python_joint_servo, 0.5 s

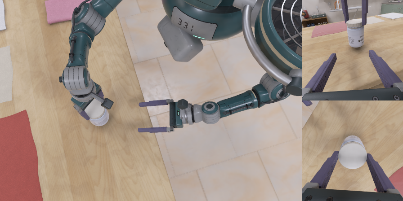R joints 56 27 -45 79 54 -108 131, 404 -189 125, 0 0 -100, 99 -13 0, 66. L joints 12 29 -48 95 93 -19 112, 346 -41 85, 44 -86 -26, -89 -46 0, 80. Torso joints 668. Camera 577 110 968, -32 -16 -93, -47 88 1
right.servo_j([0.982, 0.473, -0.781, 1.373, 0.939, -1.884, 2.291])
right.gripper.move(0.066)
left.servo_j([0.210, 0.504, -0.846, 1.664, 1.629, -0.331, 1.947])
left.gripper.move(0.080)
torso.move(0.668)

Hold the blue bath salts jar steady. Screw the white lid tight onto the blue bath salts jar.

right.servo_j([1.058, 0.586, -0.787, 1.038, 0.959, -1.729, 1.937])
right.gripper.move(0.052)
left.servo_j([0.204, 0.502, -0.839, 1.664, 1.643, -0.336, 1.928])
torso.move(0.669)
